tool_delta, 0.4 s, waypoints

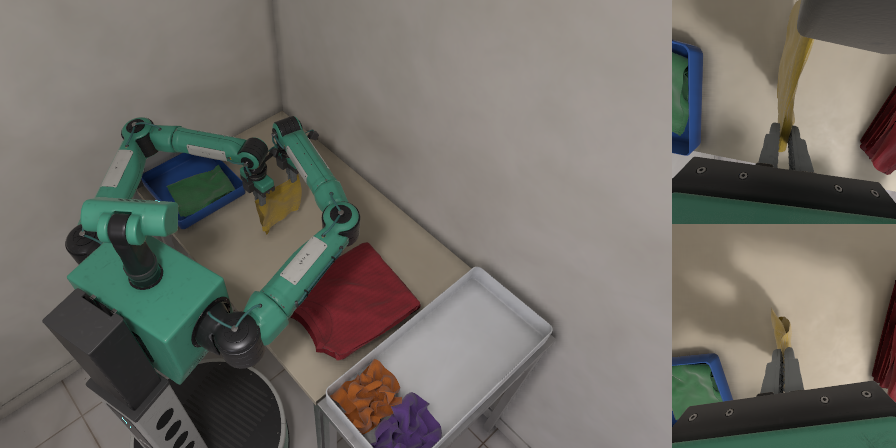R -146 1344 1240, 0 100 0, 69 -1 -72, 3. L -245 1351 1150, -1 100 0, 70 1 -71, 12. Base. Camera 1543, 0 79 61, 100 0 0

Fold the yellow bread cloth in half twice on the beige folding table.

R522552479500500524497 L531521478500500521495 B500500500
